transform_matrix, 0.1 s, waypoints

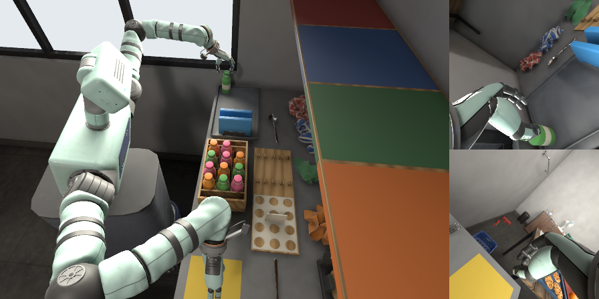R 441 -443 942, -2 -13 -99, -14 -98 14, 11, tips 13 27 105, 18 51 105, 3 52 105. L 522 483 957, 0 7 -100, -100 -1 -1, 41, tips 12 -12 104, 18 -66 105, 4 -66 105. Base. Camera 449 -569 1645, 5 63 -77, 100 -6 1
right matrix: 0.989 -0.145 -0.021 0.441 -0.146 -0.980 -0.134 -0.443 -0.001 0.136 -0.991 0.942; gripper: 0.011; thumb: 0.013 0.027 0.105; index: 0.018 0.051 0.105; middle: 0.003 0.052 0.105
left matrix: 0.009 -1.000 0.005 0.522 -0.998 -0.009 0.067 0.483 -0.067 -0.005 -0.998 0.957; gripper: 0.041; thumb: 0.012 -0.012 0.104; index: 0.018 -0.066 0.105; middle: 0.004 -0.066 0.105
base: 0.000 0.000 0.000

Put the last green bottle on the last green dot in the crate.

right matrix: 0.989 -0.145 -0.020 0.441 -0.147 -0.980 -0.135 -0.443 0.000 0.137 -0.991 0.942; thumb: 0.012 0.027 0.105; index: 0.017 0.051 0.105; middle: 0.004 0.051 0.105
left matrix: 0.147 -0.989 -0.017 0.536 -0.987 -0.148 0.068 0.547 -0.069 0.007 -0.998 0.939; gripper: 0.042
